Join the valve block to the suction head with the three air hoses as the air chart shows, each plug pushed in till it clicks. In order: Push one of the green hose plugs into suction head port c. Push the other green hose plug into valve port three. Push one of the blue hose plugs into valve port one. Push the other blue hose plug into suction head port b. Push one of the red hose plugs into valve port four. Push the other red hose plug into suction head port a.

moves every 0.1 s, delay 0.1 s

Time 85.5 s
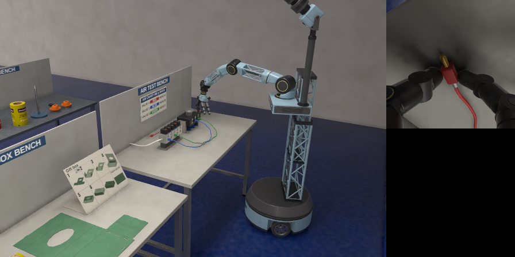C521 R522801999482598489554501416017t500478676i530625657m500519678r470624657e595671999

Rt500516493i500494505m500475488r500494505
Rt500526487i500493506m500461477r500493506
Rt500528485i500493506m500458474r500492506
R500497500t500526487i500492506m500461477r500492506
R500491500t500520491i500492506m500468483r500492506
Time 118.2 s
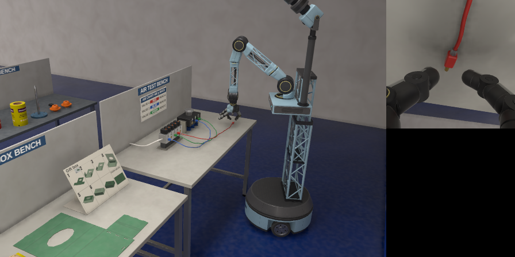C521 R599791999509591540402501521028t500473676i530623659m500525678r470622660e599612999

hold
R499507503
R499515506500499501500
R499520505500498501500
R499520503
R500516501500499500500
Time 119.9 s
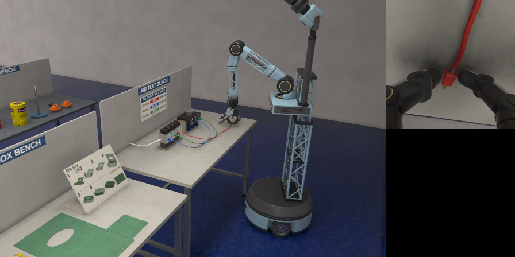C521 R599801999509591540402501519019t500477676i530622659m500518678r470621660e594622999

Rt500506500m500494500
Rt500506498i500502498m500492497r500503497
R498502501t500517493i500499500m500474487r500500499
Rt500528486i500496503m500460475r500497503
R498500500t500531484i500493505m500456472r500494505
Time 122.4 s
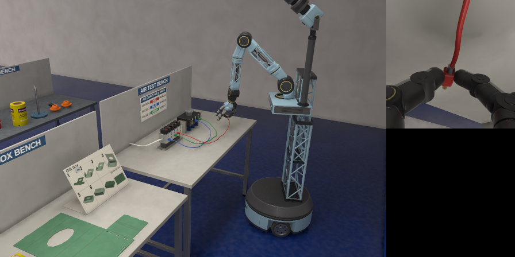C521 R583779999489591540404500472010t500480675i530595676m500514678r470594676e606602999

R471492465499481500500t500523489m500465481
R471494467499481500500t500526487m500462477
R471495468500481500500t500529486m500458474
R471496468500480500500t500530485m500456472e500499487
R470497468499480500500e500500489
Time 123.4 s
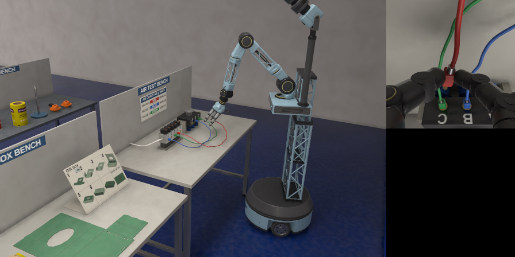C521 R549776999467591523445501416009t500481675i530595676m500514678r470594676e606601990

R455507479499481500500e486514500
R455509486500485500500
R458510494500490501500
R467510501499495501500
R478507506499498501500
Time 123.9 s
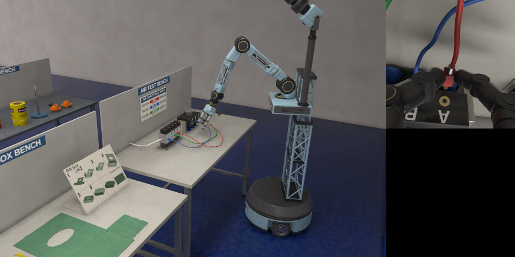C521 R528780999463592513468501405009t500481675i530595676m500514678r470594676e598609987

R489503505
Rt500525488i500498501m500462477r500498501
R500500500t500520492i500494502m500469484r500494503
Rt500514494m500477489
R499500501t500513495i500498501m500478490r500498501
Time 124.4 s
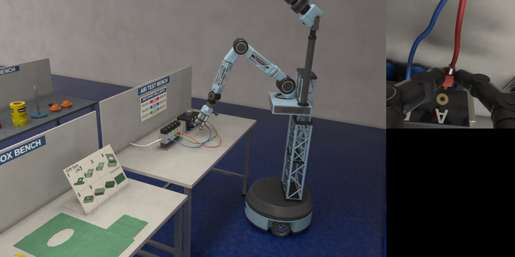C521 R522782999462592512470500405009t500481675i530593677m500514678r470592677e596612988

R491500503i500502499r500502499
R482501506500501500500
R479501508i500503499r500504499
R481500508
R486499507
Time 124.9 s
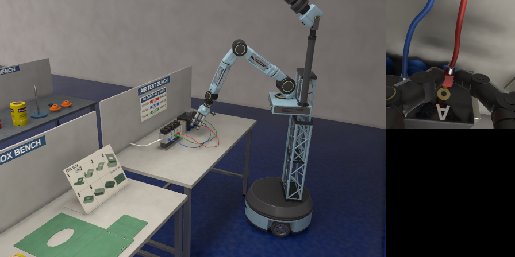C521 R516782999462592512469500405010t500480675i530592677m500514678r470592677e594615986

R491500506
R493501503
R494500503
Rt500517493i500501499m500474487r500501499
Rt500520491m500469484
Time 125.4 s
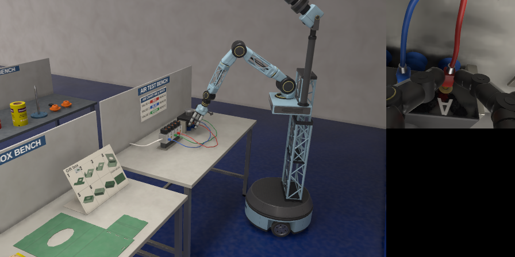C521 R512782999462592512469500405010t500481675i530594677m500514678r470594677e592617984

Rt500523490m500465481r500500499
Rt500526487m500461477
R497500502t500530485m500456472
R494500503
R491501505t500529485
R491501505
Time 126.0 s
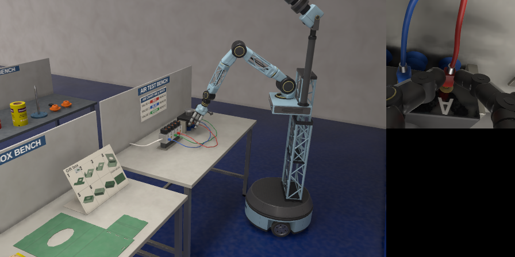C521 R511782999462592512469500405009t500482675i530595676m500514678r470594676e592617984

R490501505
R488501506
R488501506
R491502505
hold
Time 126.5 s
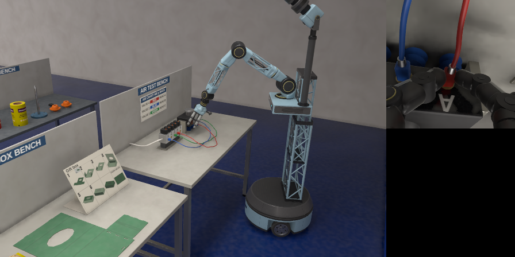C521 R509782999463592512469500405009t500482674i530595676m500514678r470594676e591619982

hold
R497500502
R502499500
R503500499
R502500500
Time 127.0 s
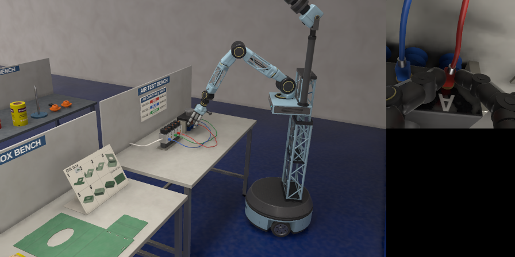C521 R509782999462592512469500405009t500482674i530595676m500514678r470594676e591618983

hold
hold
R501499501t500515494m500475489
R500499501500499499500t500501500m500499500
Rt500499500m500500499
Rm500500499
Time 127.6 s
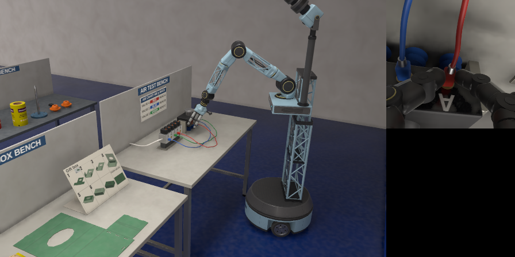C521 R509782999462592512469500405011t500481675i530595676m500515678r470594676e591618983

Rt500499499m500499499
Ri500502499m500500499r500502499
Rt500495500i500504498m500504500r500504498
Rt500491501i500516491m500508500r500517491
Rt500492501i500520488m500508500r500520489
Rt500498501m500502500r500516490
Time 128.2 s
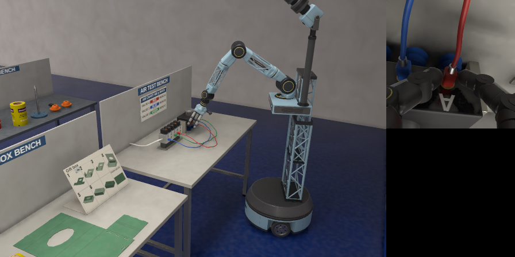C521 R509782999463592512469500405018t500478675i530597675m500519678r470597675e591618983

R502498499t500497501i500511493m500503500r500514490
R505495498500501501500t500494500i500508495m500505500r500510492
R507489496t500491500i500507495m500509500r500508494
R509485496t500489500i500505496m500511500
R513479494t500488500m500511500
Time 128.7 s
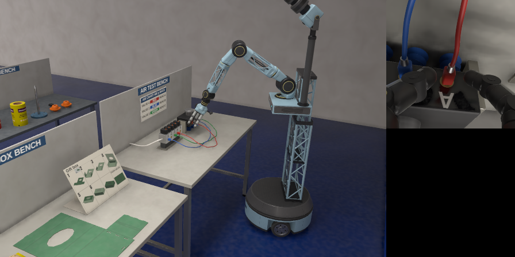C521 R510781999462592512469500405034t500470676i530621660m500527678r470622659e593616983

R518473492500499499500t500492500i500503497m500508500
R526466490500499500500
R533461488
R537458488501500501500i500503497
R539458488501500501500
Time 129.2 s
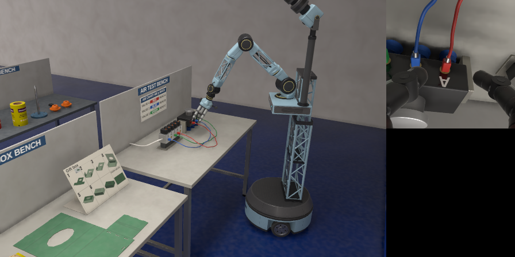C521 R520767999461591512470500405059t500458676i530623659m500540678r470624657e606601979

R538461489501500501500
R536465491501500501500
R530473492
R522481494500501500500
R512490496500501500500
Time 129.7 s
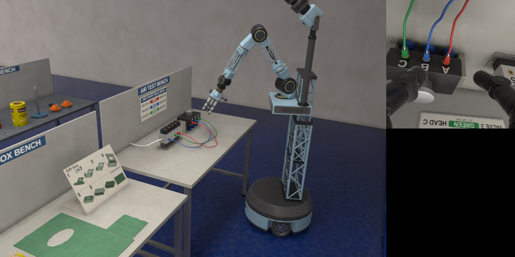C521 R540744997458590513470500405059t500458676i530622659m500540678r470624657e629584972

hold
R501500500
hold
hold
hold
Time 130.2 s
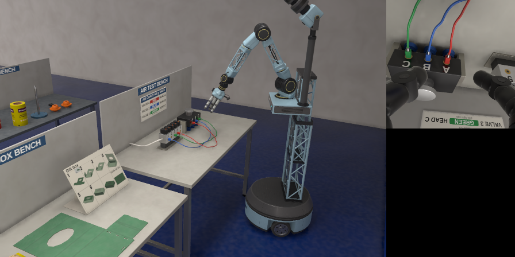C521 R544742996458590513469500405059t500458676i530622659m500540678r470624657e633582970

hold
hold
hold
hold
hold
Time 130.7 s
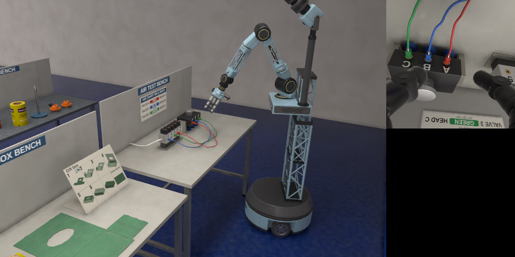C521 R544742996458590513469500405059t500458676i530622659m500540678r470624657e633582969

hold
hold
hold
hold
hold
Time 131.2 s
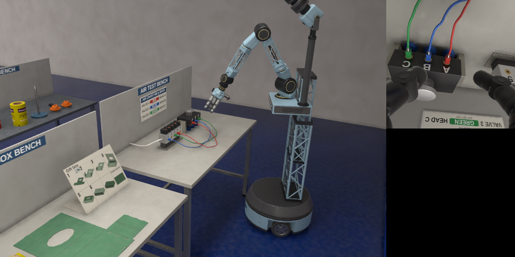C521 R544742996458590513469500405059t500458676i530622659m500540678r470624657e633582969

done
